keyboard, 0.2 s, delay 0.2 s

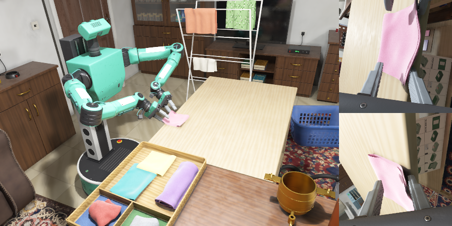R -83 857 1396, 77 63 -9, -58 75 30, 40. L -35 859 1493, 53 50 -69, -47 85 25, 40. Base. Camera 1668, -3 51 86, 100 7 0

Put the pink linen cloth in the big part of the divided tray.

R> a1 f1 s1 x16 L> a1 f3 x16
